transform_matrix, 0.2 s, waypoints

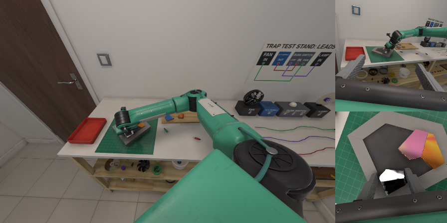R 627 -126 893, 42 -7 -90, -17 -99 0, 59. L 364 393 1133, 43 -90 -7, -90 -43 2, 110. Base. Head -37 41. Camera 121 -50 1455, 60 -46 -66, -61 -79 0
right matrix: 0.891 -0.169 0.422 0.627 -0.152 -0.986 -0.074 -0.126 0.428 0.002 -0.904 0.893; gripper: 0.059
left matrix: 0.044 -0.903 0.427 0.364 -0.056 -0.429 -0.902 0.393 0.997 0.016 -0.070 1.133; gripper: 0.110
base: 0.000 0.000 0.000
head: -0.653 0.714

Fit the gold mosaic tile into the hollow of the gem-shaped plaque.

right matrix: 0.891 -0.169 0.422 0.627 -0.152 -0.986 -0.074 -0.128 0.429 0.002 -0.903 0.909
left matrix: 0.043 -0.903 0.427 0.364 -0.057 -0.429 -0.902 0.394 0.997 0.015 -0.070 1.133
base: 0.000 0.000 0.001
